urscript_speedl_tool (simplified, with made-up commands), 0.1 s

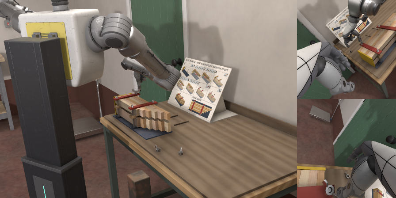R -95 556 1955, 0 100 0, 3 0 100, 46, tips 12 9 133, 16 96 135, 7 47 80, -11 44 71. L -376 402 1985, 2 99 -10, -99 0 -14, 40, tips 14 -23 135, 24 -79 136, 6 -79 135, -11 -79 132. Base. Camera 716, -2 31 95, 100 8 0

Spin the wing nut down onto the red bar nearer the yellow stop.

right: speedl(in_tool([0.080, -0.067, -0.003, 0.00, 0.00, 0.00]), a=5)
right: rq_move(133)
right: set_thumb([0.000, 0.000, 0.000])
right: set_index([0.000, 0.000, 0.000])
right: set_middle([0.000, 0.000, 0.000])
right: set_ring([0.000, 0.000, 0.000])
left: speedl(in_tool([0.000, 0.000, 0.000, 0.00, 0.00, 0.00]), a=5)
left: rq_move(156)
left: set_thumb([0.000, 0.000, 0.000])
left: set_index([0.000, 0.000, 0.000])
left: set_middle([0.000, 0.000, 0.000])
left: set_ring([0.000, 0.000, 0.000])
set_base([0.000, 0.000, 0.00])
